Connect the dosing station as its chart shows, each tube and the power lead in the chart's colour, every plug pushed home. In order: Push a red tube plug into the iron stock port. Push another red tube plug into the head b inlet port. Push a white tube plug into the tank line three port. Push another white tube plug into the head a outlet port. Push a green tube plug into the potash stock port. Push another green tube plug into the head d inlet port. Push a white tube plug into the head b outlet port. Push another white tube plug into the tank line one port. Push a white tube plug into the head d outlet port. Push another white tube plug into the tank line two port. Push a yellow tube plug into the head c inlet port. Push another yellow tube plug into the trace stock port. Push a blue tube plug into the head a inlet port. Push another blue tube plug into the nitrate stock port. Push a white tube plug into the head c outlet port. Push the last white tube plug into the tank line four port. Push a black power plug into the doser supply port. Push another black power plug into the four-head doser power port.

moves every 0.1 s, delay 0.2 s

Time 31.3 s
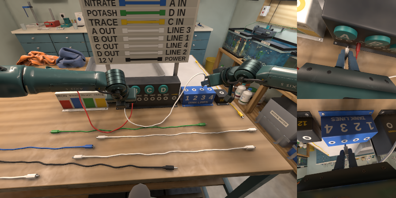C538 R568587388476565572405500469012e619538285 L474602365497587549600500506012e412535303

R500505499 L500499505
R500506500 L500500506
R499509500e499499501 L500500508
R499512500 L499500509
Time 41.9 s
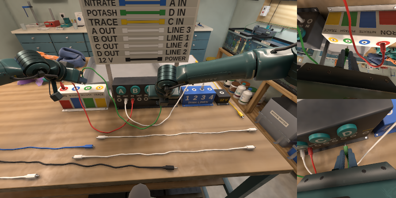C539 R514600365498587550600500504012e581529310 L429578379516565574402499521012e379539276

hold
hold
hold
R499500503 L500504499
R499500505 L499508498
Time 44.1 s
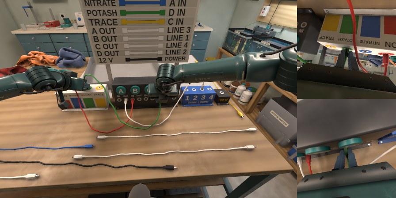C538 R513601371497587549600500506012e578530312 L429585380515561577402499520012e378543275

hold
hold
R501499499 L500498498
R501491495 L498493492
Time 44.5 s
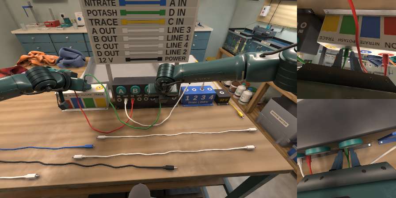C538 R513601372497587548600500506022e578530312 L429585380515561577402499520022e378543275

R501481489 L497487484e493492488
R500471483 L497480474
R501463478 L497476466
R502458475 L499474461499500500500
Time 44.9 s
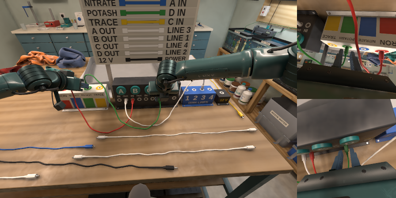C539 R514594367497587549600500506022e581526310 L428580373515561577402499520022e375541269

R504457474500502500500 L501475459498501501500
R513465474500507499500e512476486 L504482459496504505500
R521477475501511498500e512480486 L507491463493508509500
R526490480501514498500 L507500472490510510500
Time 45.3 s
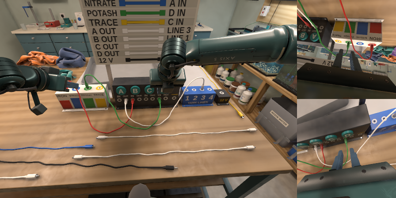C538 R516576356500587549600500501022e587516304 L428570355515564575403496523022e370539257

R527500485501516499500 L507507480489511511500
R527504488501516499500 L507510484489511512500
R529505489501516498500 L506511485490511512500
R529505488502516498500 L505510485490511511500e504493509
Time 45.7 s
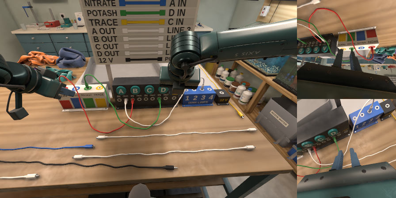C538 R530574347514586550597498476022e592512300 L432572343514578561410484541022e370536257

R528505488502516498500 L505510485489511511500e505490510
R528506488501516498500 L504510485489510512500e506491512
R528506487501516499500 L504509485490510512500
R527505487502516499500 L505509485490510511500
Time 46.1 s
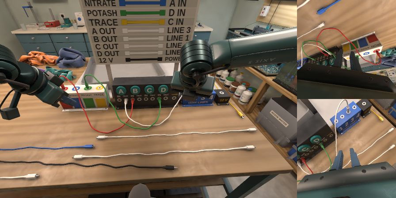C538 R542576342528584546588496453022e597512297 L434576337507589545422476559022e372533262

R527506487502516498500 L505509485490511511500
R528506487501515498500e509499493 L504508485490511512500
R528507487501515498500 L504508485490510512500
R528507487501516498500 L505507485490510511500
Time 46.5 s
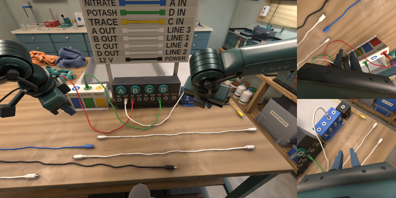C538 R555579336541582540574496433022e601513294 L436580330497595531438474574022e375530268

R527507487501516499500 L504507486490510511500
R526506487502516499500 L504507485490510511500
R527506486502516498500 L504507485490511512500
R526507486501515498500 L504507485490511512500
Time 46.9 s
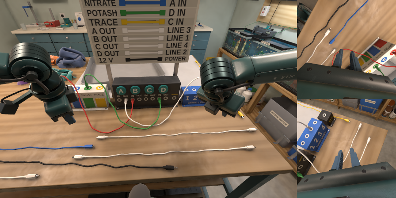C538 R567582330551580531555497417022e607515291 L438584323484597518455477586022e380528275

R526508486501516498500 L504508485489510511500
R527509487501516498500 L503509486489510511500
R527511487502515499500 L503511486490511512500
R527514486502515499500 L503515486490511512500
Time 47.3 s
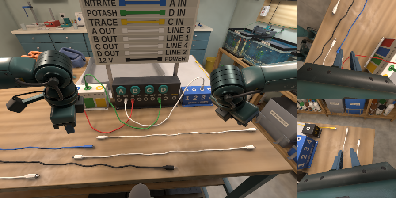C538 R577585325559578521536497407022e612519287 L439587317471595507471484595022e387526282

R526518486501515498500e510509492 L504518486490510511500
R522521488501514498500 L503521488492509509500
R517522491501511499500 L502521490493507508500e516500514
R512518493501508499500 L502517492495505506500e515495511
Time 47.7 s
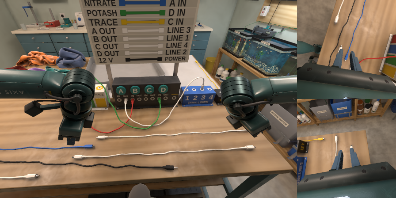C538 R588593319564577509514499401022e617524284 L440595311456590500489495599022e394528290

R509512495501505500500 L502511495497503504500e512496508
R505506497500503500500 L500506498498502502500e506498504
R501502500 L500502500
hold
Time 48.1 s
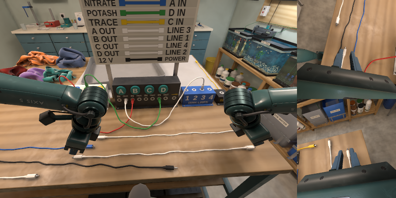C538 R593599317565576503505500400022e618527283 L441600309449586497495500600022e400527294

hold
hold
R499511500500499500500 L500510498500498499500
R498521501500498500500 L500520497500496499500
R499523502 L500522498500497500500
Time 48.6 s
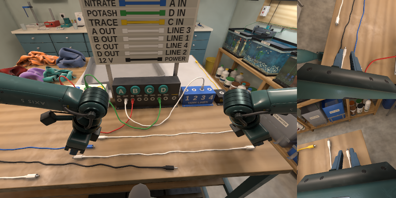C538 R592601317565576504506500400022e618527284 L441602308450587497494500600022e400528295

R499521501 L501520499500498500500
R499517500 L500516499
R500512500 L499512500
R500507500e503508499 L500507500
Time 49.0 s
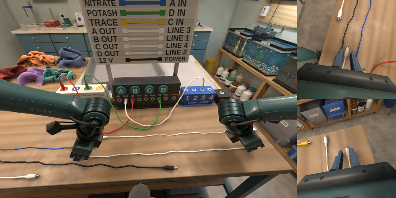C538 R592610318565576504507500400022e616531287 L441610308450587495490500599022e401533296

Re502505499
hold
R500500500500499500500
hold
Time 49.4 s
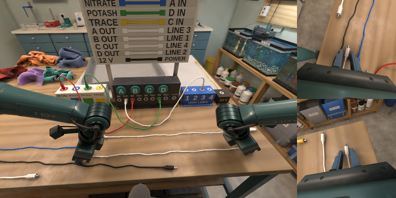C538 R592612318565576504507500400022e616533288 L441613308450587495490500599022e401534297

R500500500500500500478 L500501500500500500478
hold
hold
hold
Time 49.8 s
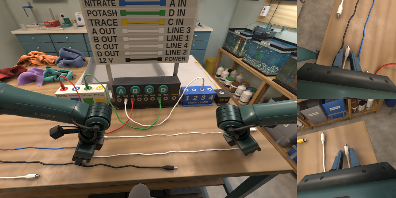C538 R592612318565576505507500400018e616533288 L441613308450587495490500599014e401534297

hold
hold
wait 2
R498490503502501502500 L502491502500502500500
R496479506503503504500 L505481505500505500500
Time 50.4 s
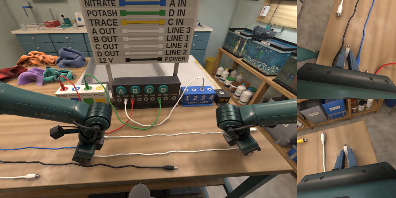C538 R592612318565576505507500400012e616533288 L441613308450587495490500599012e401534297

R493470509504505506500 L507469509500507500500
R491464513505506508500 L509463512500509500500
R489464516507508510500 L512463516500512500500
R487468517508509512500 L513466518500514500500e509478499
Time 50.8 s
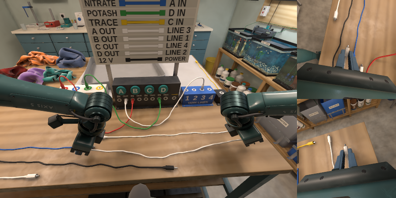C538 R588597323556583506499508400012e619529283 L445598312450587502503500600012e402527296

R486472518508509513500 L514471519500515500500e512477499
R486476518508509513500 L514476519500515500500e514476499
R485479518509510513500 L515479519500515500500e513479499
R485482517509510513500 L515480520501515500500
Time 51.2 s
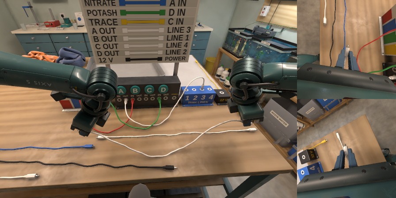C538 R583586330542590509484517403012e620525280 L450587320452587511523500597012e407517295

R485484518509509513500 L516482519501515500500
R485485518509509512500 L516485519500515500500
R485486518509510513500e499495499 L516487519500515500500
R485488519509510513500 L516489518500515500500
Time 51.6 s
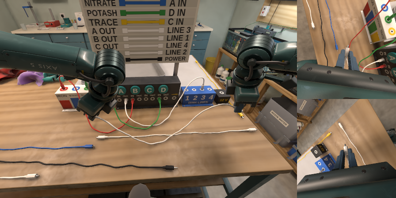C538 R576579338526595517466525410012e620524280 L457579328455587522545500589012e412513296

R485490519509509513500 L517492517501515500500
R485493519508509513500 L517495517501515500500
R486494520508509513500 L518498517500515500500
R486495520509509513500 L519501517500515500500
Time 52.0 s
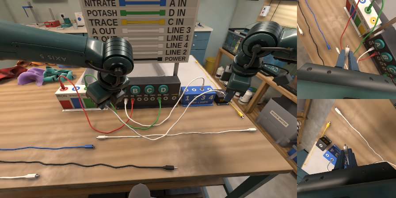C538 R570574346510596527447528420012e620524280 L464575336462586533564500577012e415512297

R486498520509509513500 L519503516500515499500
R486500521509509513500 L519506516500515499500
R486501521509510513500 L520509516500515500500
R486503521509510513500 L519511516501514500500e508511507
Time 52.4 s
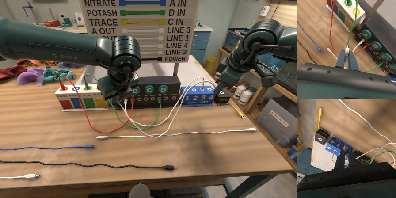C538 R563573355496592539431525432012e620526281 L473577343471587540580500560012e419514300

R486504522509509513500 L519513515500515500500e507513507
R486505523509509512500 L519514515500515500500
R487506523509509512500 L519515515500515499500
R487507524509509513500e496505507 L518518516500515499500
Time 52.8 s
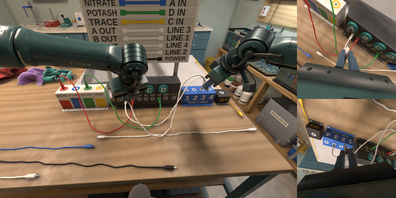C538 R557575365485584552417519447012e619528283 L482582350480587546592500540012e423518303

R486510526509509513500 L516521518501515500500
R486514528509509513500 L514524519501514500500
R488517527508508511500 L509526518500512500500
R491518525506507509500 L503526517500510500500
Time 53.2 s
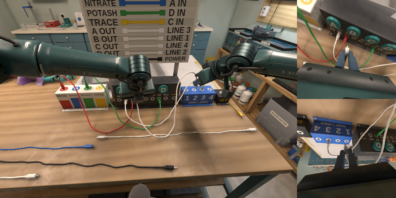C538 R551580378478571567407506463012e616532287 L489593359492587549599500516012e426525305

R494515520504505506500 L500521513500508499500
R496511514503503504500 L500515509500505499500
R498506507 L500508504
hold
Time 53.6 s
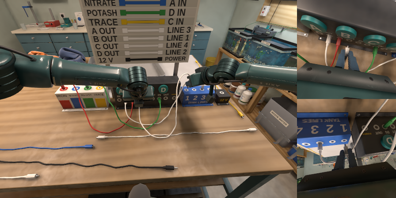C538 R548586386476565572405500469012e612537292 L490601364498587550600499506012e426532307

hold
hold
hold
R501503501 L500500504
R501506501 L499500507
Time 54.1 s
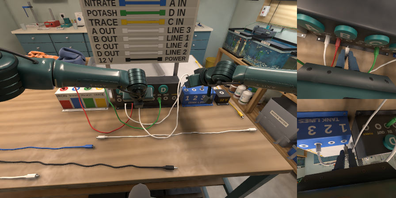C538 R548586386476565572405500469012e612538293 L490602365498587550600499506012e426532307

R500507501 L499500507500501501500
R500506501 L500500505
R500505500 L500500505
R500506500 L499500506
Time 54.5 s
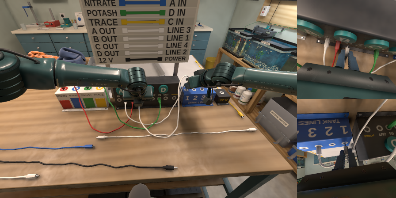C538 R548589387476565572405500469012e612539293 L489601367497587550600500505012e427532307

R500509500e499501501 L499500507
R500513500e498501502 L499499509
R500516500 L499500511
R500518500 L499500512
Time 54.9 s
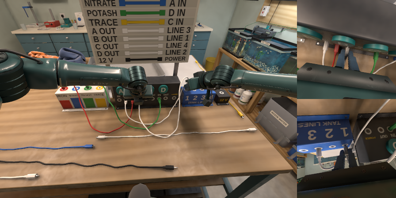C538 R548590387476564573405500469012e612539294 L489602370497587549600500505012e428533308

R500515500 L499500510
hold
hold
R500508500499500500500 L499499505
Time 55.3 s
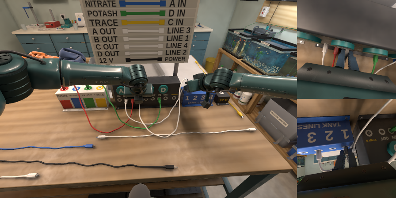C538 R548592388476562574405500469012e612540294 L489602371497587549600500505012e429534309

R499502501500500500500 L499499502501500500500
R499501501 L499499501500500500500
R499501501500500500514 L499499502500500500515
R499501501500500500510 L499499502500500500510
